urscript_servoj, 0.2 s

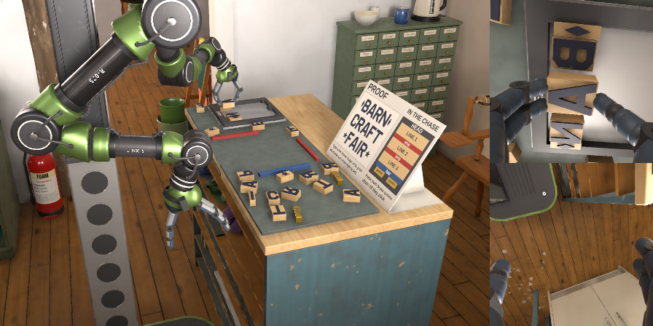R joints 10 -58 142 -1 -107 -3, 108 -225 96, 27 -3 -96, 96 -11 27, 126, tips 0 -75 146, 12 74 147, -12 74 147. L joints 57 27 66 34 -72 118, 446 683 76, 0 0 -100, 100 1 0, 45, tips 0 31 145, 12 -31 146, -12 -31 146. Torso joints 755. Base. Camera -111 -1318 876, 27 84 -47, 95 -30 -1
servoj([0.1738, -1.0195, 2.4700, -0.0239, -1.8739, -0.0590]) # right
rq_move(0) # right
set_thumb([0.000, -0.075, 0.146]) # right
set_index([0.012, 0.074, 0.147]) # right
set_middle([-0.012, 0.074, 0.147]) # right
servoj([1.0008, 0.4659, 1.1588, 0.6005, -1.2522, 2.0679]) # left
rq_move(164) # left
set_thumb([0.000, 0.031, 0.145]) # left
set_index([0.012, -0.031, 0.146]) # left
set_middle([-0.012, -0.031, 0.146]) # left
set_torso([0.755])
set_base([0.000, 0.000, 0.0000])

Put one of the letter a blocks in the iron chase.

servoj([0.9987, 0.4618, 1.1380, 0.5960, -1.2350, 2.0577]) # left
rq_move(194) # left
set_thumb([0.000, 0.021, 0.142]) # left
set_index([0.012, -0.021, 0.144]) # left
set_middle([-0.012, -0.021, 0.144]) # left
set_base([0.000, 0.000, -0.0002])
